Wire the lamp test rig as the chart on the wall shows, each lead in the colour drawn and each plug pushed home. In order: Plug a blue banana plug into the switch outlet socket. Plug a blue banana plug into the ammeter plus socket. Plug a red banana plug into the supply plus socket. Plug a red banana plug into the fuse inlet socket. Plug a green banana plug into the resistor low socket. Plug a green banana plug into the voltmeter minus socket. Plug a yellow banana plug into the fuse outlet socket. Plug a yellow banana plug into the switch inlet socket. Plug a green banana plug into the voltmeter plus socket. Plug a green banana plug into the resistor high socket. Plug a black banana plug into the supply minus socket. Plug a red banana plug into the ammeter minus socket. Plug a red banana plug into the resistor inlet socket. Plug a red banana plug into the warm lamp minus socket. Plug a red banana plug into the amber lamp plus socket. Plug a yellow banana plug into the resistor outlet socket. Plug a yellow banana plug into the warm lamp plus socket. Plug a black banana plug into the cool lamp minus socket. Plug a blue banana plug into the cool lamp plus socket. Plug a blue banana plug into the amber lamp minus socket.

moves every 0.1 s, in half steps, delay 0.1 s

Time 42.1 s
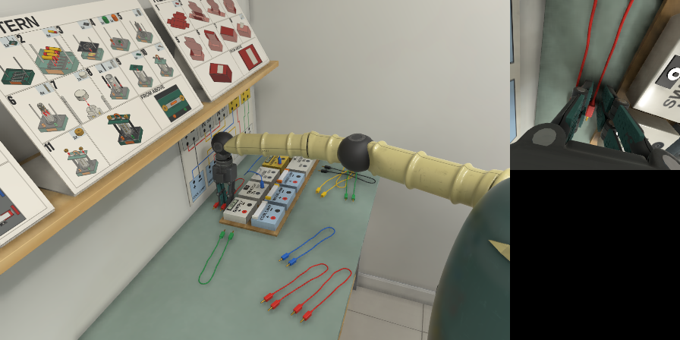C530 R460697541496599489594500466018e569627494

hold
hold
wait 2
R502500498500500500482
hold
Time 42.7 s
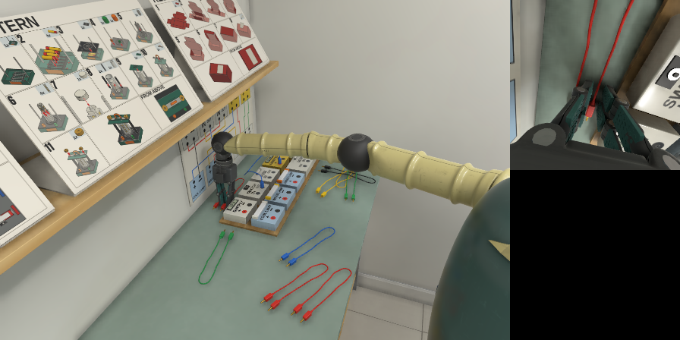C530 R459697541496599489594500466018e569627494

R500498500
hold
hold
hold
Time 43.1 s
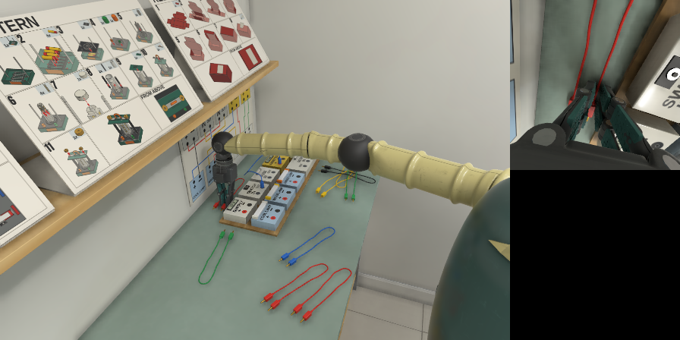C530 R459696541496599489594500466011e569627494

hold
hold
R500482498
R500464498
R500450498504498500500
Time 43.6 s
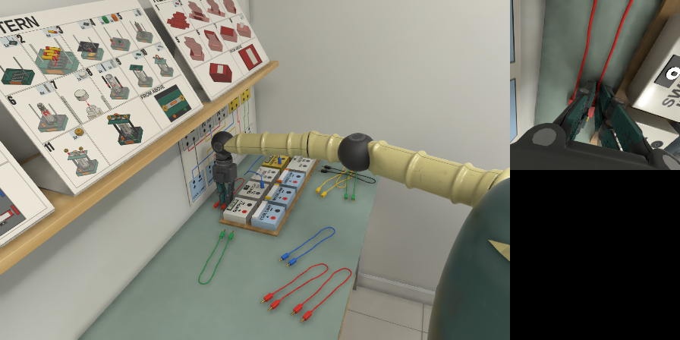C530 R459695541496599489594500466011e570626495

R500444496510496497500
R499438494521492492500
R499432490531488489500
R501428486541484488500
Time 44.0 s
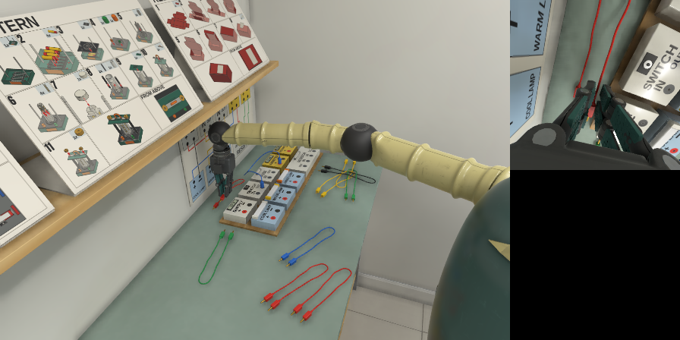C530 R459683540499600498595500469011e571618496

R502426484549482487500
R505430475553482488500
R511436467553482488500
R518446462553482490500
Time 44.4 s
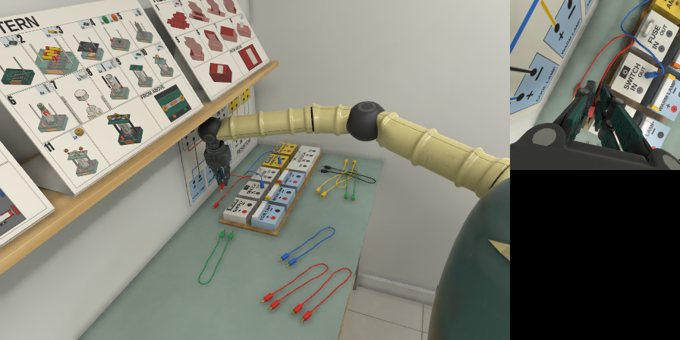C530 R460666535506592538599501483011e576596497

R526454459553482492500
R533468454554482494500
R537480450552482497500
R539494448552482499500e505456487
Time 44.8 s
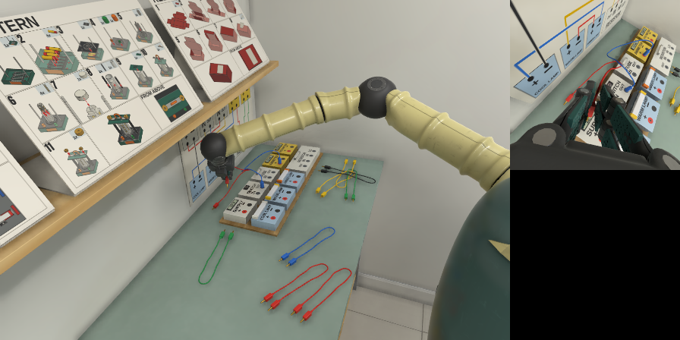C530 R466658527502572569600500496011e580583497

R539506448555482502500
R537520450553484504500
R531532452551484505500
R524544461543488504500
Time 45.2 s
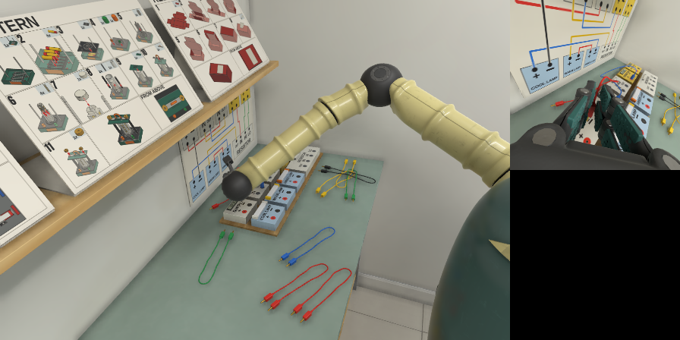C530 R475659515488534593599501513011e578575492

R519550472533490505500
R512552485521494504500
R507550493510498501500
R502540498504500500500
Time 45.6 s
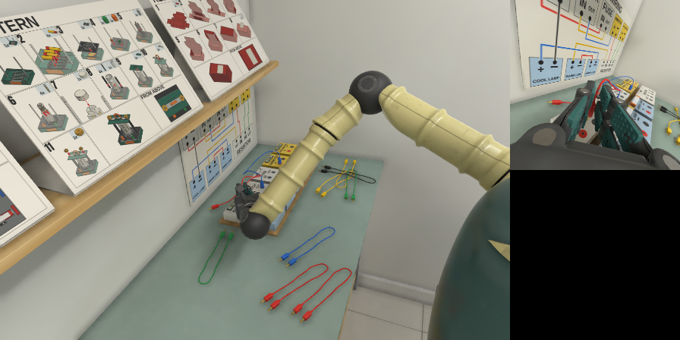C530 R479670510480513597598500520011e571582489

R502530498
R500516500
R500506500
hold
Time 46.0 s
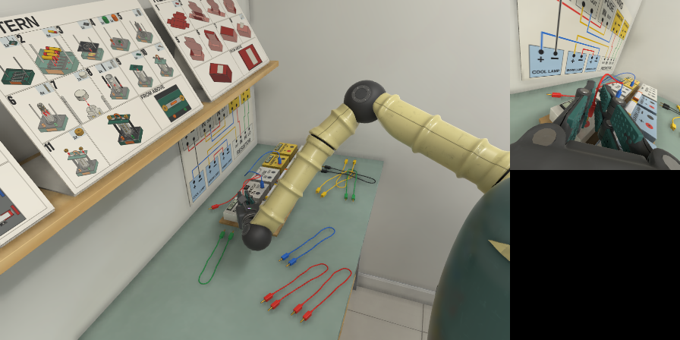C530 R479676509480512597598500520011e570585489

hold
R500498500
hold
hold
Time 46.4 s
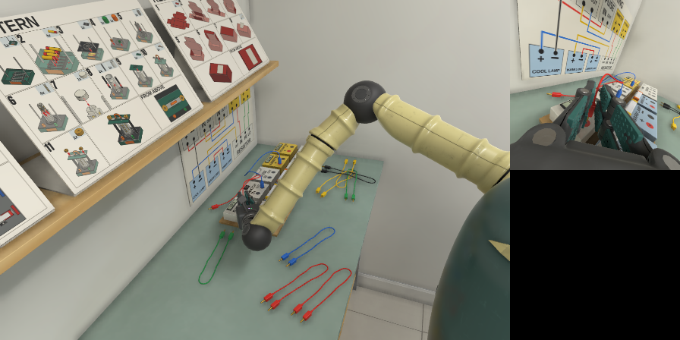C530 R479676509480512597598500520011e570585489

hold
hold
R500500500
R500506500
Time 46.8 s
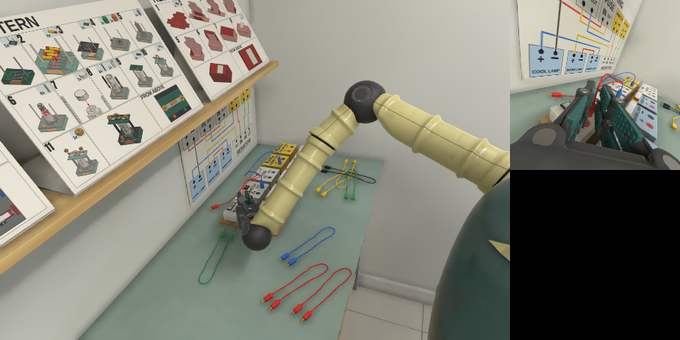C530 R479676509480512597598500520011e570585489

R498510502
R498508502
R500504500
R500504500
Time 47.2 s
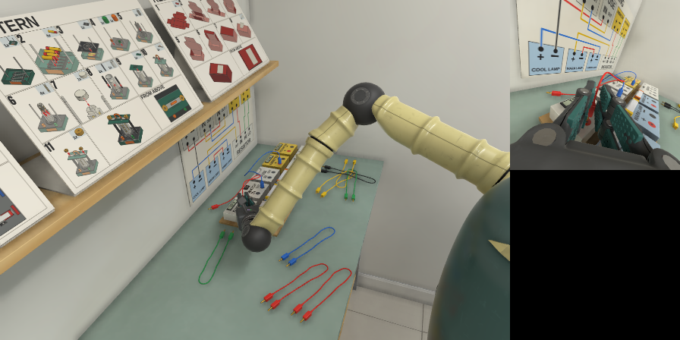C530 R479677510480512597598500520011e569587489

R500504500
R500504500
R500504500
R500506500
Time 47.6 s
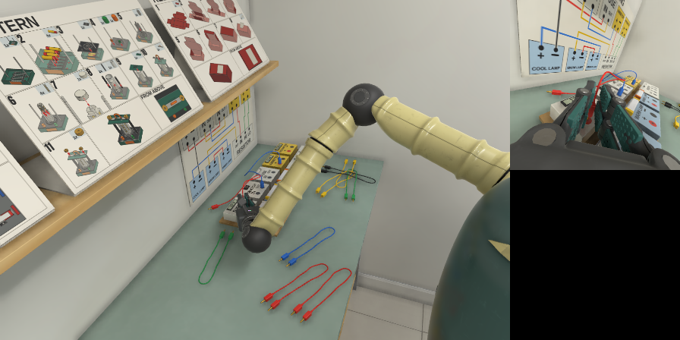C530 R479678510480512597598500520011e569587489

R500510500
R500512500
R500514500
R500512500
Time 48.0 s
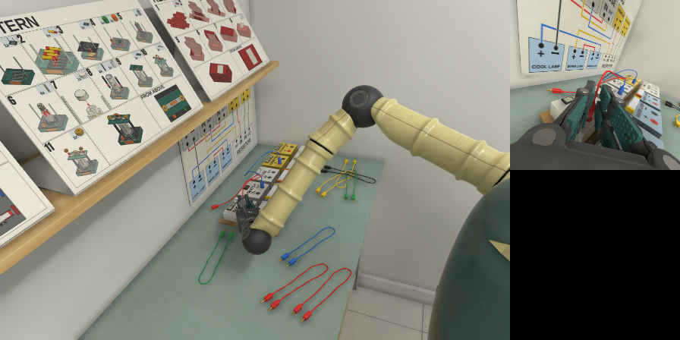C530 R479680510480512597598500520011e568588489

R500514500
R500516500
R500514500
R500500500500500500500
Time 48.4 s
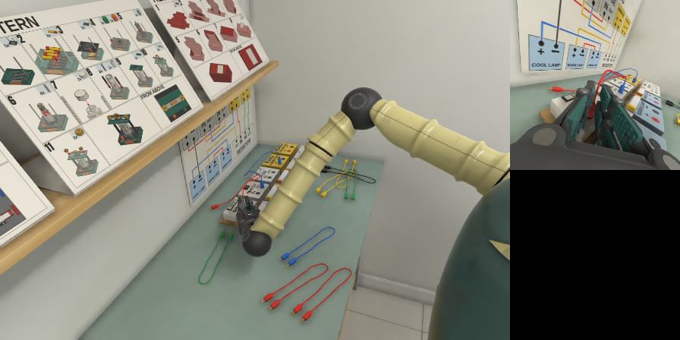C530 R479681510480511597598500520011e568590489

hold
hold
hold
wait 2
R500500500500500500514
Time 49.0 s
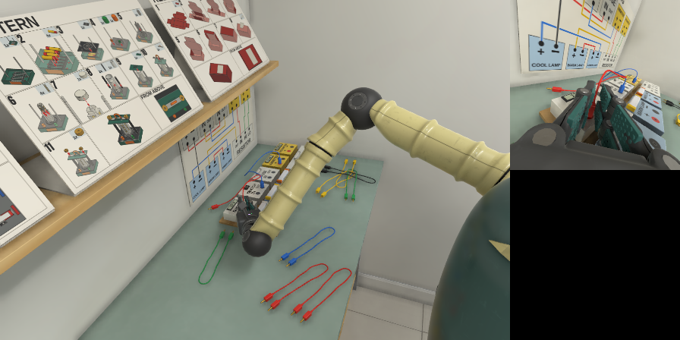C530 R479681510480511597598500520011e568590489

R500500500498500500511
hold
hold
hold
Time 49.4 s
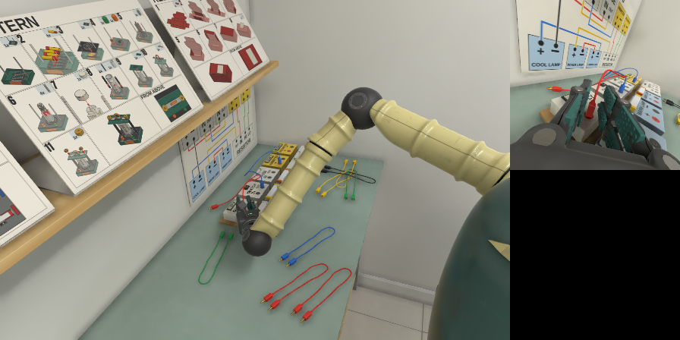C530 R479681510480512597598500520022e568590489

R500500498
R499500494
R502494482
R507488467
R510484457
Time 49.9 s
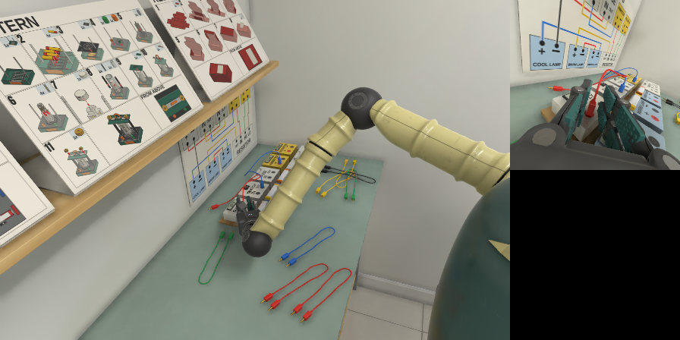C530 R479681508480512597598500520022e568589489

R509480453
R509476449494506499500
R509470449486512497505
R506462457477518496500e499466486
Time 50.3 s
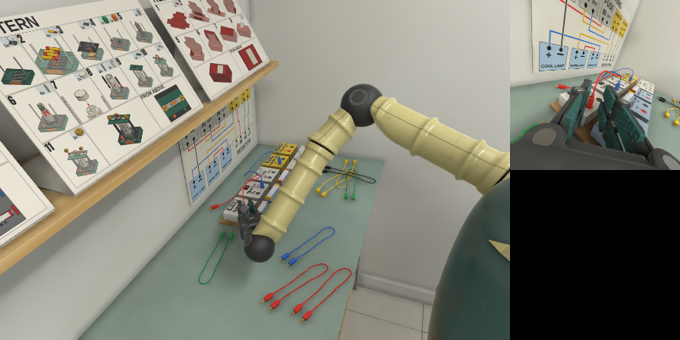C530 R481676496483516597599500517022e567586487

R497458472470526497503e498454480
R484466498464530498500e506478495
R469482531460532500500
R463496554456534503500
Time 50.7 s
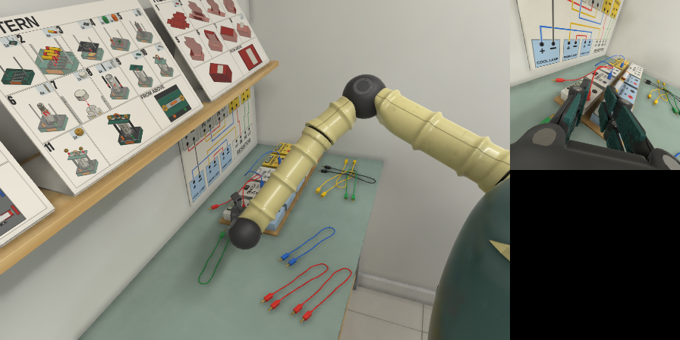C530 R480668492502539592600500498026e569581487

R462500558456534505500
R464502556459534508500
R466504558461532512504
R468506560461532516500
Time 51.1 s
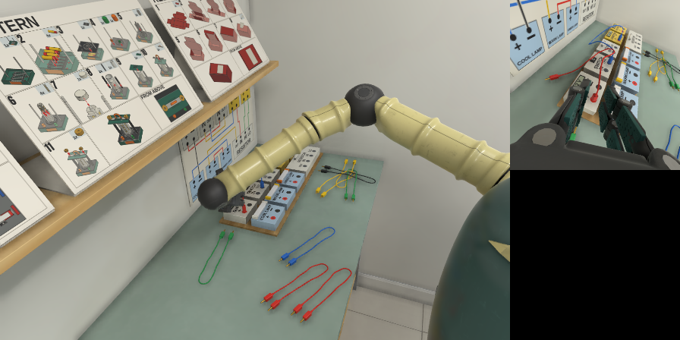C530 R471668505522567571596499471026e569591491

R470508559462532518505
R470508557464532520500
R468510556466532522500
R470516557466532524500
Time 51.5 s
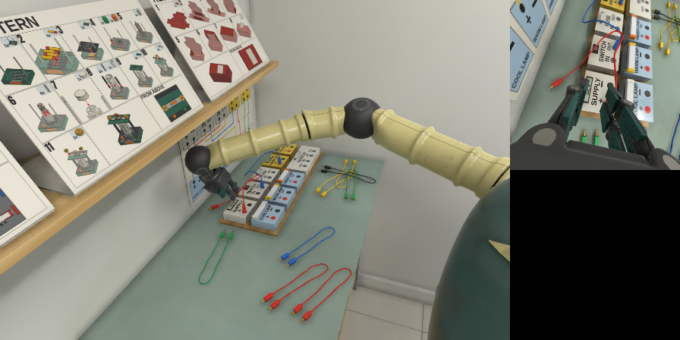C530 R464670518526587542585500448031e568602492

R472520557468532525503
R474526557471534529500
R477532553471534531500
R481538548475532533500
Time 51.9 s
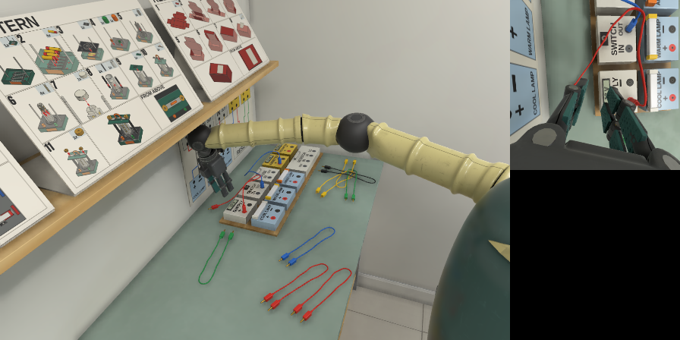C530 R459674529517597516572499430034e566610491

R482544540479530532500
R487548528483526528500
R494550517488520521505
R499544508494512515500
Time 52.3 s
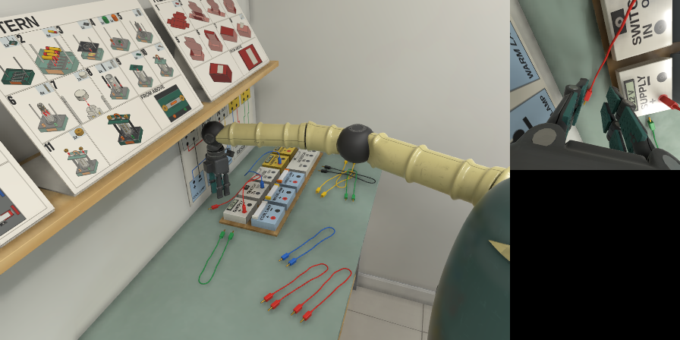C530 R455684537497600497554499416034e568620494

R500532502
R502518500500502502497
hold
hold
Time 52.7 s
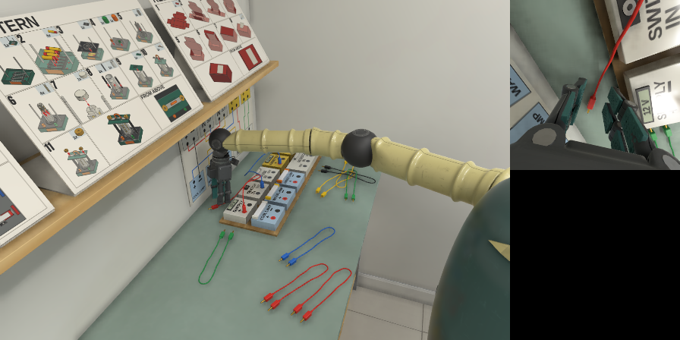C530 R455691538490599494549500413036e572625497

hold
hold
R500500498500500500486
R500502498
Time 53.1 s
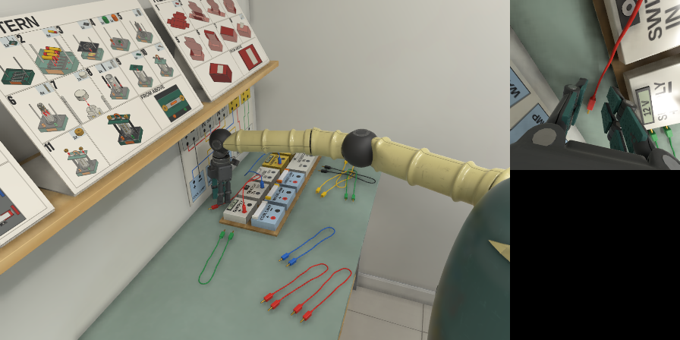C530 R455691539490599494549500413036e572625497

R498506498
R498508498
R498508498500502500500
R500508500
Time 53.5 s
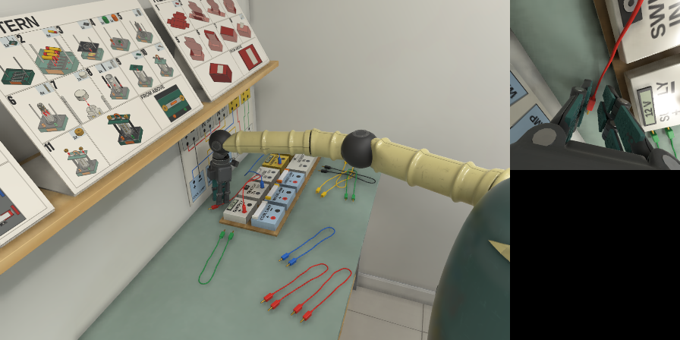C530 R455692538490599494549500413022e572625496

R500510500
R500510500
R498510500
R498510500
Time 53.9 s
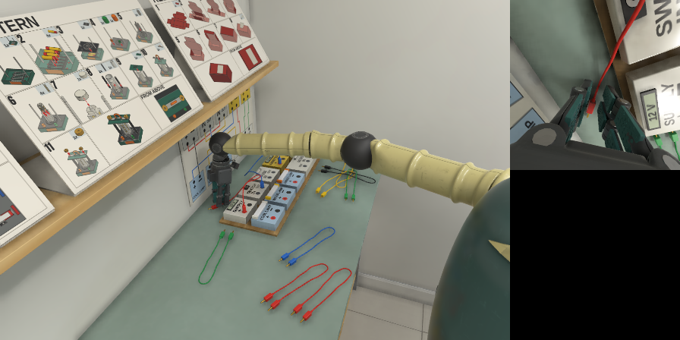C530 R455695538490599494548500412022e571627496

R500510498
R500510498
R500510498
R500500500
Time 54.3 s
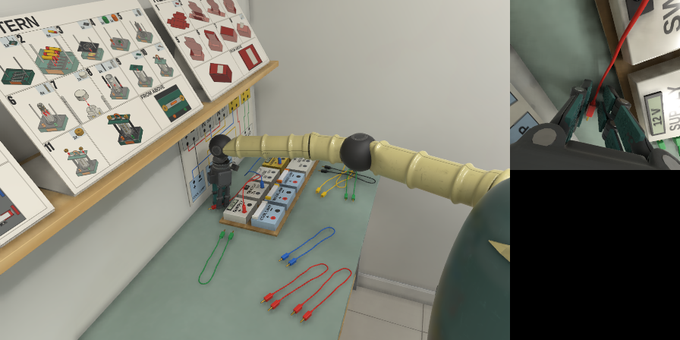C530 R454697538490599494548500412022e571628496

hold
hold
hold
hold
hold
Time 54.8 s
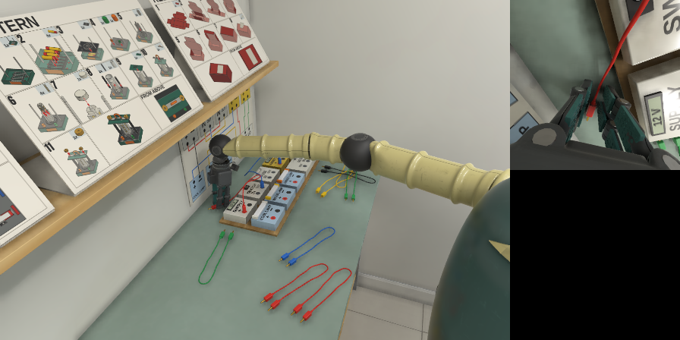C530 R454697538490599494548500412022e571628496

R500500498500500500490
R500500498500500500490
R500498500500500500479
R500498500
hold
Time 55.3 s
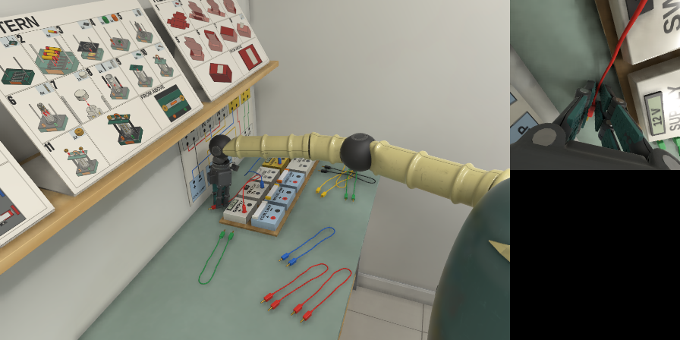C530 R454696538490599494548500412011e571627496

hold
hold
R500484500
R500468500
R500454502500498500500
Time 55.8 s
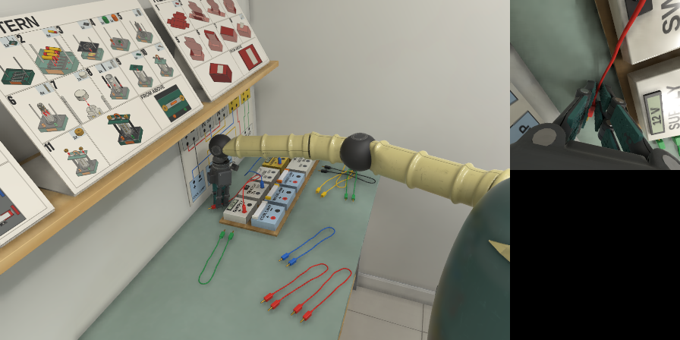C530 R454694538490599494548500412011e571626496

R502448504500494500500
R505446510500488500500
R510450515498482500500
R512452523498476500500
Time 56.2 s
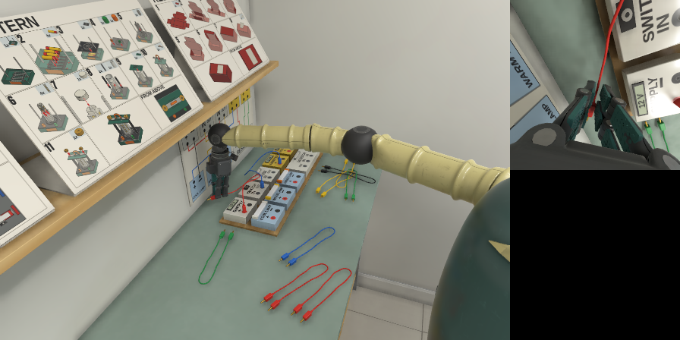C530 R455685539490599494552500415011e572621497

R517456528500474500500
R521462530502472500500
R525468532500472500500
R529474529500472500500
